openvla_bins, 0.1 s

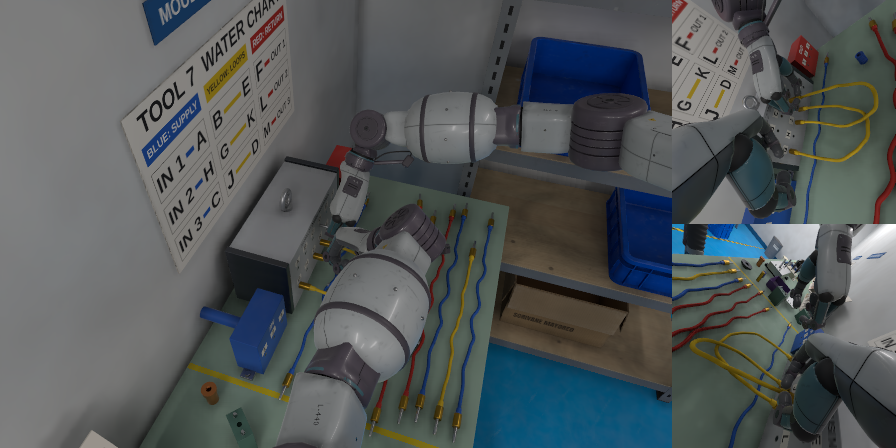R 7 20 1160, -24 60 76, -33 69 -65, 0, tips 25 40 133, 28 66 135, 9 54 87. L 9 115 1008, -35 77 54, 47 64 -61, 12, tips 24 -35 133, 26 -82 136, 9 -55 93. Base. Camera 961, 0 -68 -73

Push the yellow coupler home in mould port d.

124 127 128 128 128 128 0 128 128 128 128 128 127 128 128 127 128 128 128 128 128 128 27 128 128 128 128 128 128 128 128 128 128 128 128
